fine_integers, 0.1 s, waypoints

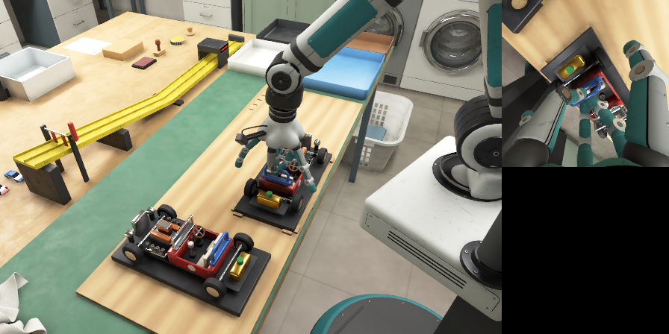R 406 203 124, 3 2 -100, 39 -92 0, 3, tips 0 -10 146, 89 -29 145, 5 7 147, -7 8 147, -100 -33 140. Base. Camera -86 715 730, 57 -50 -65, -66 -75 0
40609,20296,12365,-30699,-6189,-476,318,0,-1006,14645,8880,-2886,14463,496,703,14682,-662,764,14656,-9963,-3275,14012,0,0,0

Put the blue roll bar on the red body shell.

40611,20312,12225,-30702,-6193,-471,0,-100,689,13550,8892,-2880,14455,-676,-800,13406,246,-154,13937,-9948,-3264,14055,-29,44,1
